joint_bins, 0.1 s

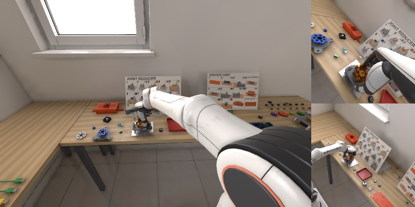R joints -20 -2 113 -8 35 -11, 582 211 73, 2 0 -100, 94 35 2, 44, tips 22 20 177, 21 111 178, 9 61 101, -14 57 87, -31 56 80. Torso joints 280. Base. Camera 30 153 586, 83 -4 -56, -5 -100 0

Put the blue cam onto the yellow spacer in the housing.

128 127 126 127 131 127 79 128 128 128 128 128 128 128 128 128 128 128 129 128 128 128 128 128 128 128
